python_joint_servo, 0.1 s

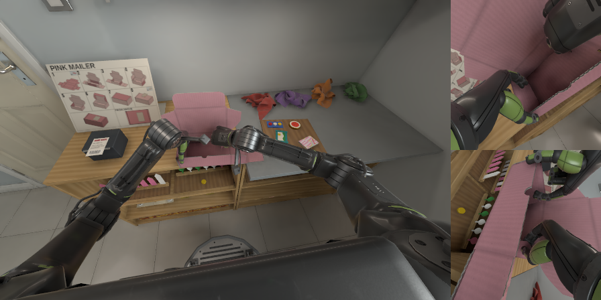R joints 49 34 -66 109 24 -58 -8, 530 -65 41, 59 -22 -78, 38 93 2, 0, tips 14 44 121, 20 57 124, 6 54 122, -10 43 56, -22 42 51. L joints 40 20 -43 112 17 -102 37, 483 104 59, -3 14 -99, -99 13 5, 73, tips 16 -2 125, 23 -91 126, 9 -90 125, -10 -40 64, -21 -39 58. Torso joints 360. Base. Head -8 52. Camera 92 -12 542, 61 -9 -79, -14 -99 0
right.servo_j([0.852, 0.585, -1.145, 1.904, 0.416, -1.016, -0.146])
right.gripper.move(0.000)
right.move_thumb(0.014, 0.044, 0.121)
right.move_index(0.020, 0.057, 0.124)
right.move_middle(0.006, 0.054, 0.122)
right.move_ring(-0.010, 0.043, 0.056)
right.move_little(-0.022, 0.042, 0.051)
left.servo_j([0.691, 0.357, -0.756, 1.953, 0.295, -1.779, 0.642])
left.gripper.move(0.073)
left.move_thumb(0.016, -0.002, 0.125)
left.move_index(0.023, -0.091, 0.126)
left.move_middle(0.009, -0.090, 0.125)
left.move_ring(-0.010, -0.040, 0.064)
left.move_little(-0.021, -0.039, 0.058)
torso.move(0.360)
base.move(0.000, 0.000, 0.000)
head.move(-0.141, 0.906)

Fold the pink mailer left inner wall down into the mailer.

right.servo_j([0.842, 0.583, -1.157, 1.880, 0.420, -1.006, -0.150])
right.move_thumb(0.021, 0.076, 0.101)
right.move_index(0.020, 0.039, 0.116)
right.move_middle(0.005, 0.039, 0.114)
right.move_ring(-0.010, 0.044, 0.055)
right.move_little(-0.021, 0.041, 0.051)
left.servo_j([0.679, 0.367, -0.748, 1.975, 0.303, -1.791, 0.643])
left.gripper.move(0.074)
left.move_thumb(0.015, -0.001, 0.125)
left.move_index(0.023, -0.093, 0.126)
left.move_middle(0.007, -0.091, 0.125)
left.move_ring(-0.010, -0.040, 0.065)
left.move_little(-0.021, -0.040, 0.058)
